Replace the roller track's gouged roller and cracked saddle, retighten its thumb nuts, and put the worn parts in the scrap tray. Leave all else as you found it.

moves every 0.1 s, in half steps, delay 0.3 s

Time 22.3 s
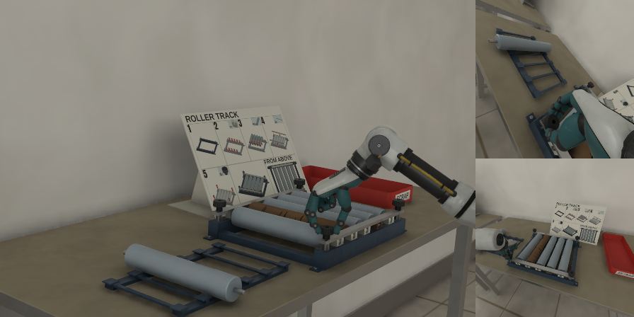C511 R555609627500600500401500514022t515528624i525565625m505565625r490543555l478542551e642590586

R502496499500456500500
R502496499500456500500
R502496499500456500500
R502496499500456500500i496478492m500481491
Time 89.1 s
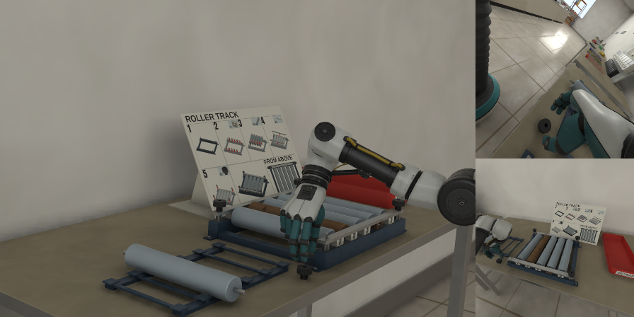C511 R542615607500600500453500412050t515514624i524579625m506579625r490540564l478539559e616579588

hold
hold
hold
R502474499500504500500
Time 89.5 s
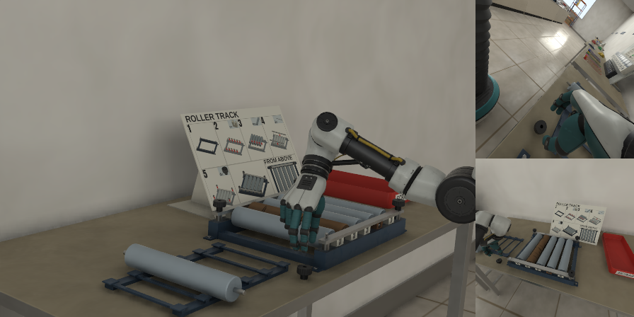C511 R542611607500600500453500412049t515514624i524579625m506579625r490540566l479539560e615578588

R504452501500512500500
R512434513500526500500
R524438527500542500500
R534454543500554500500
R543470553500562500500
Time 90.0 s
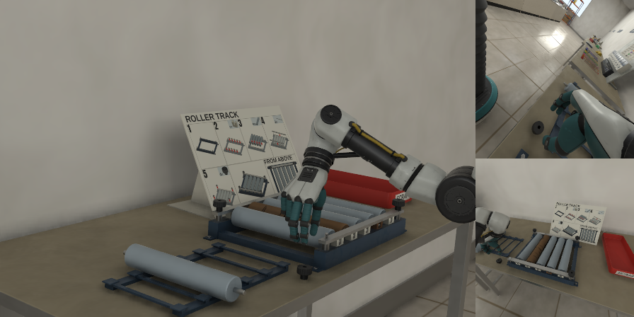C511 R542606607500600500449500414049t515514624i524579625m506579625r490540566l479539560e616578589

R547482558500566500500
R547484560500568500500
R545486558500566500500
R544486557500564500500
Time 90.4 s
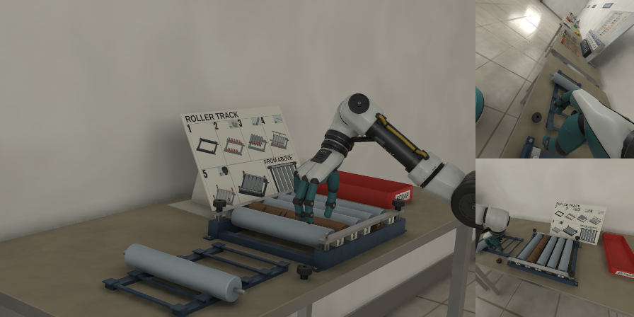C511 R549598616500600500422500437049t515514624i524579625m506579625r490540566l479539560e625581595

R545486558500566500500
R547486560502568499500
R547486560502566499500
R545486558500564500500
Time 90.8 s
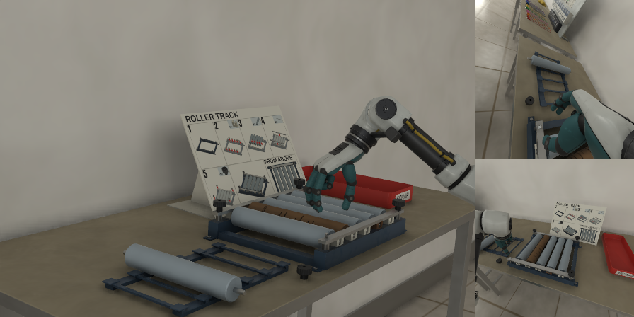C511 R558596628500600500403500476049t515514624i524579625m506579625r490540566l479539560e641583602

R545486558500566500500
R545486558500568500500
R545488558502568499500
R545488558502566499500
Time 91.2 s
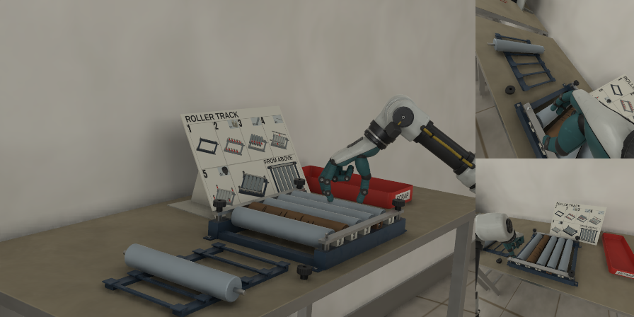C511 R566594640500600500402500520049t515514624i524579625m506579625r490540566l479539560e654582607

R544492555499564498500
R543494553500566500500
R540500549500566500500
R540502547502566499500
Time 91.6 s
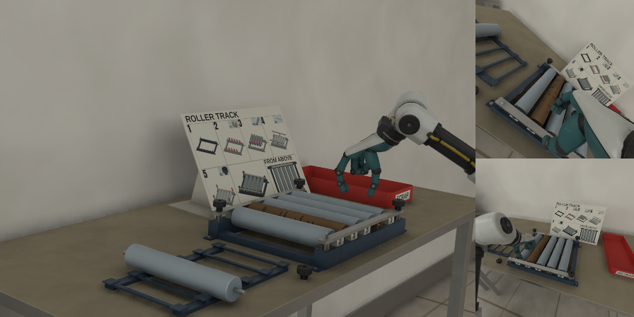C511 R575592651500600500420500560049t515514624i524579625m506579625r490540566l479539560e661580610

R538504548501566498500
R537504546499568498500
R537504546499566498500
R537504546499566498500
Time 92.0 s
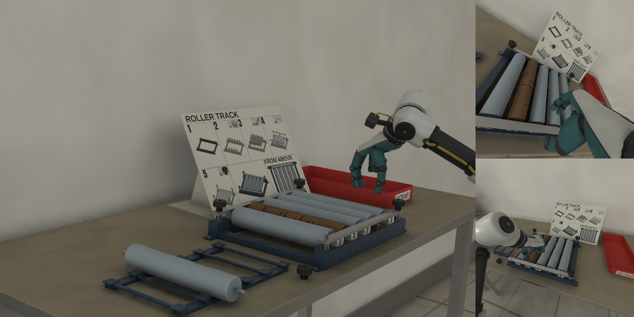C511 R583592661499600500453500588049t515514624i524579625m506579625r490540566l479539560e662580611

R538504548501566498500
R538504548502568499500
R537504546502566499500
R537504544500566500500
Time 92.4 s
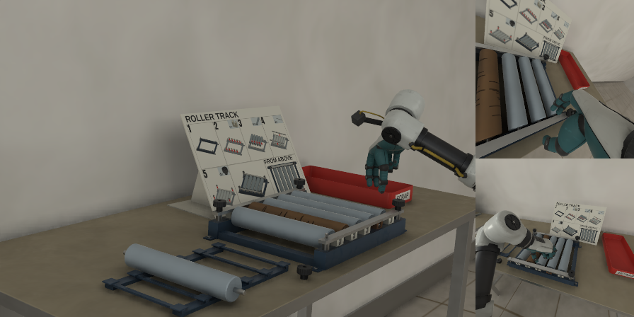C511 R590593671500600499495501600049t515514624i524579625m506579625r490540566l479539560e657580611

R537504546499566498500
R540504547499566498500
R539504545501566498500
R539502545502566499500
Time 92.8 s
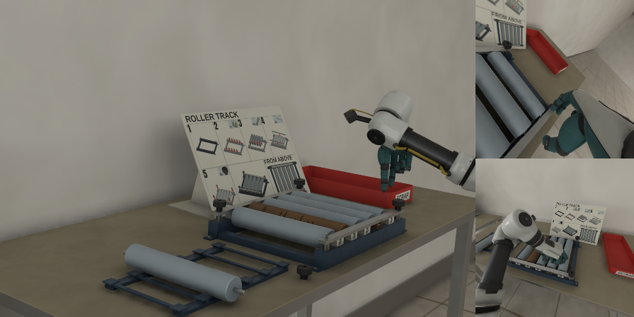C511 R597595680499600500538501592049t515514624i524579625m506579625r490540566l479539560e650577613

R540502547502566499500
R537502546500564500500
R533502537500554500500
R524500527500540500500
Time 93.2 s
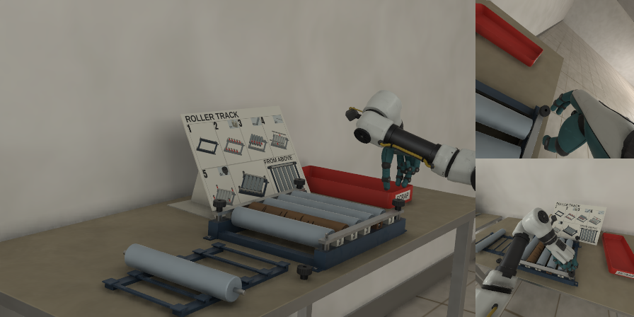C511 R605596690500600500574500567049t515514624i524579625m506579625r490540566l479539560e642572617

R516498512502522499500
R507496502
hold
hold
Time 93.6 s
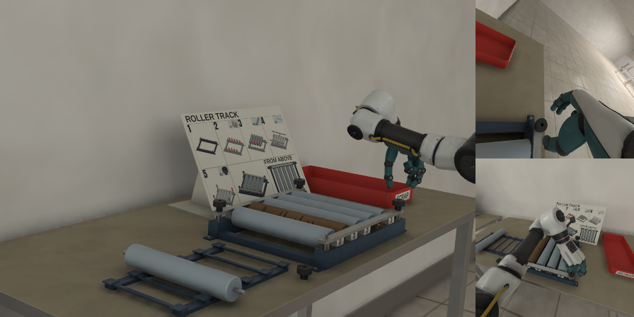C511 R610597697500600499592501539049t515514624i524579625m506579625r490540566l479539560e634564621

hold
R499504498500502500500
R498514499500506500500
R498524499500512500500
R498532499500514500500
